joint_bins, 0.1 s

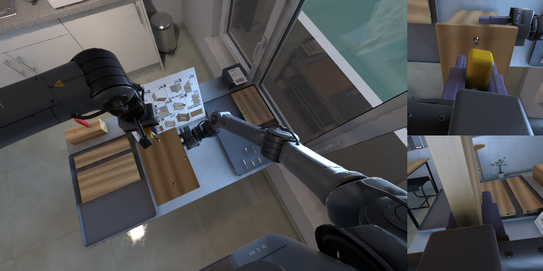R joints 37 13 -62 40 -51 55 -1, 466 38 207, 0 100 2, 100 0 0, 20. L joints 108 17 -110 101 -72 14 165, 464 59 426, 0 0 -100, -14 -99 0, 26. Torso joints 654. Base. Camera 209 -21 959, 30 -13 -94, -40 -92 0

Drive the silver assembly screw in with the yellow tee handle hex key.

128 128 128 128 128 128 128 1 128 128 128 128 128 128 128 0 128 128 128 128
